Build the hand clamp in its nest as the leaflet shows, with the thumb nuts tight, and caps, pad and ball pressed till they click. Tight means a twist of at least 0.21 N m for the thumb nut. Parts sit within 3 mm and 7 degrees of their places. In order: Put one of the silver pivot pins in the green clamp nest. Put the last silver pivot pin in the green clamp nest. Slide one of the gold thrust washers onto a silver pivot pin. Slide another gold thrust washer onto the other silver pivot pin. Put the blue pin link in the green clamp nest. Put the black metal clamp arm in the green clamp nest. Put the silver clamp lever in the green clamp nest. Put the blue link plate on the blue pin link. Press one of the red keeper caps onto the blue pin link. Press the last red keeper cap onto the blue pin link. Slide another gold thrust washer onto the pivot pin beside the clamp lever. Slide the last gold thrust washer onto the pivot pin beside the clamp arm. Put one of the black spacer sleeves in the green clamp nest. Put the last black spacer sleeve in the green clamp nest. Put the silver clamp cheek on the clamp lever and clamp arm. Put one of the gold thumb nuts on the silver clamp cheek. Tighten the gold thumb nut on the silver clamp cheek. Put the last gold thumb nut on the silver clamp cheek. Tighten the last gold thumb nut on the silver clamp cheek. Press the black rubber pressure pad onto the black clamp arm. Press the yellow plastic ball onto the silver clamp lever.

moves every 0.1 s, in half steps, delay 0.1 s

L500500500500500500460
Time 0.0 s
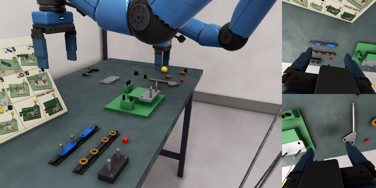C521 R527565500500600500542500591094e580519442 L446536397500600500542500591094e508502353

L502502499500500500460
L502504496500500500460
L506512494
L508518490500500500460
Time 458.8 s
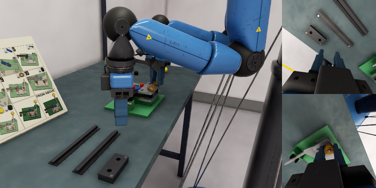C521 R519573467501600500572499431032e596527483 L490566374500600500483500599032e567526388

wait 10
R500498500500500500497
hold
hold
hold
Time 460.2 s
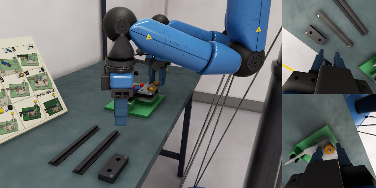C521 R519573467501600500572499431041e596527483 L490566374500600500483500599032e567526388

R500500500500500500497
hold
R500500500500500500497
hold
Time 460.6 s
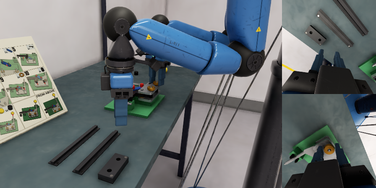C521 R519573467501600500572499431034e596527483 L490566374500600500483500599032e567526388

R500500500500500500497
hold
R500500500500500500497
hold
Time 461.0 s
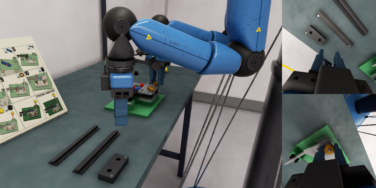C521 R519573467501600500573499431028e596527483 L490566374500600500483500599032e567526388

R500500500500500500497
hold
R500500500500500500497
R500500500500500500497
R500500500500500500497
R500500500500500500497
R500500500500500500497
R500500500500500500497
R500500500500500500497
R500500500500500500497
R500500500500500500497
R500500500500500500497
R500500500500500500497
R500500500500500500497
R500500500500500500497
R500500500500500500497
R500500500500500500497
hold
R500500500500500500497
hold
R500500500500500500515
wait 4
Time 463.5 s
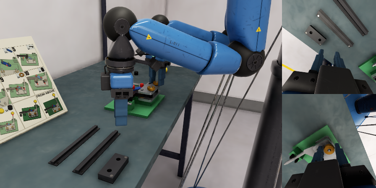C521 R519573467501600500572499431043e596527483 L490566374500600500483500599032e567526388

hold
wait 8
R500500500500488500500
R500500500500464500500
R500498500500446500500
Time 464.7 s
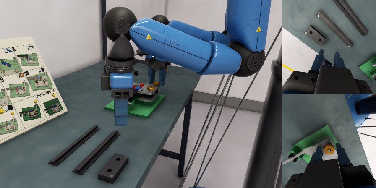C521 R519573467501600500577499437043e596527483 L490566374500600500483500599032e567526388

R500498500500440500500
R500500500500440500500
R500500500498440501500
R500500500498440501500
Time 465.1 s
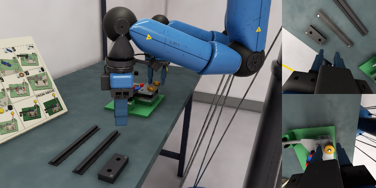C521 R519573467501600500597499477043e596527483 L490566374500600500483500599032e567526388

R502500499500440500500
R502500499500438500500
R500500500499440498500
R500498500500440500500
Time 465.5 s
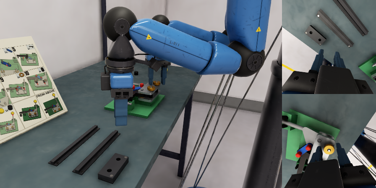C521 R519573467501600500597499524043e596528483 L490566374500600500483500599032e567526388

R501498502500440500500
R501500502500440500500
R498500501500440500500
R500500500500440500500
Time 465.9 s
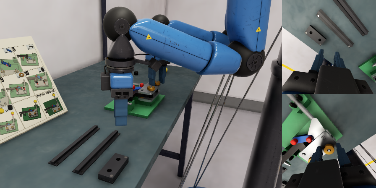C521 R519573467501600500576499565043e596528483 L490566374500600500483500599032e567526388

R499500498500440500500
R499500498499440498500
R500500500499440498500
R500500500498440501500
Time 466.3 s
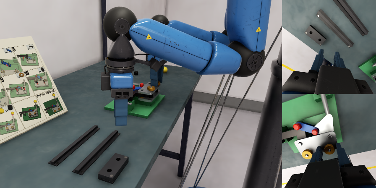C521 R519573467501600500539499592043e596527483 L490566374500600500483500599032e567526388

R500498500498440501500
R500498500500440500500
R500500500500438500500
R501500502500438500500
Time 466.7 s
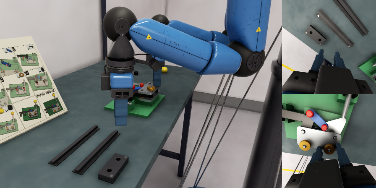C521 R519573467501600500500500600043e596527483 L490566374500600500483500599032e567526388

R501500502500440500500
R500500500500440500500
R502500499500440500500
R502498499498440501500
